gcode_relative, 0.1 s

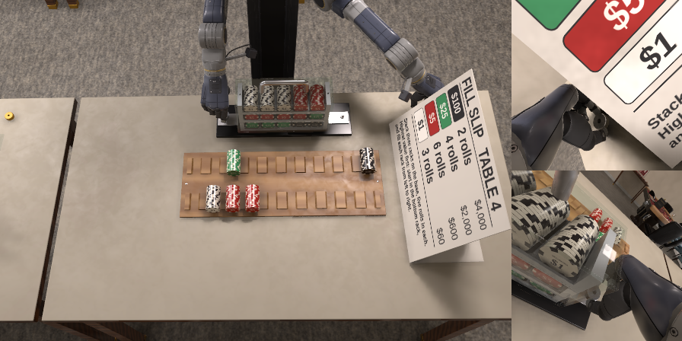R 277 -144 50, 0 0 -100, 100 1 0, 14, tips 15 26 124, 15 65 125, 7 45 63, -10 43 56, -22 42 51. L 243 447 15, 0 0 -100, -20 -98 0, 13, tips 15 -27 124, 16 -66 125, 6 -44 67, -10 -40 59, -21 -40 54. Base. Camera 1061 -5 1303, -43 -3 -90, -1 100 -3

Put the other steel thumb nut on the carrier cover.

T1 G91 G1 X0.0 Y0.0 Z0.0 A0.0 B0.0 C0.0 S0.3
T2 G91 G1 X-1.0 Y0.0 Z4.0 A0.0 B0.0 C0.0 S0.0
